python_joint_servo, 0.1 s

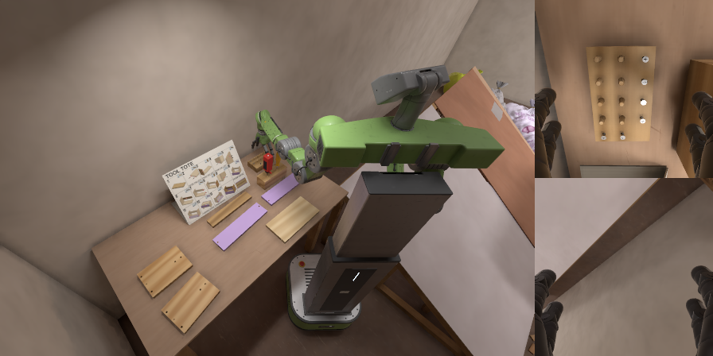R joints 3 -40 69 99 39 -117 -51, 488 -216 235, 55 -3 -84, 4 100 0, 126, tips 18 -74 147, 18 74 147, -18 74 147, -18 -74 147. L joints 23 26 48 18 37 -113 55, 593 415 104, 1 0 -100, -76 -65 0, 126, tips 18 74 147, 18 -74 147, -18 -74 147, -18 74 147. Torso joints 754. Base. Camera -602 443 1158, 68 -4 -74, -2 -100 3
right.servo_j([0.048, -0.690, 1.209, 1.730, 0.687, -2.048, -0.887])
right.gripper.move(0.126)
right.move_thumb(0.018, -0.074, 0.147)
right.move_index(0.018, 0.074, 0.147)
right.move_middle(-0.018, 0.074, 0.147)
right.move_ring(-0.018, -0.074, 0.147)
left.servo_j([0.403, 0.462, 0.835, 0.320, 0.648, -1.967, 0.954])
left.gripper.move(0.126)
left.move_thumb(0.018, 0.074, 0.147)
left.move_index(0.018, -0.074, 0.147)
left.move_middle(-0.018, -0.074, 0.147)
left.move_ring(-0.018, 0.074, 0.147)
torso.move(0.754)
base.move(0.000, 0.000, 0.000)

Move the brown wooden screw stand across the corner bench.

right.servo_j([0.048, -0.689, 1.208, 1.729, 0.687, -2.047, -0.888])
left.servo_j([0.421, 0.464, 0.830, 0.312, 0.643, -1.965, 0.970])
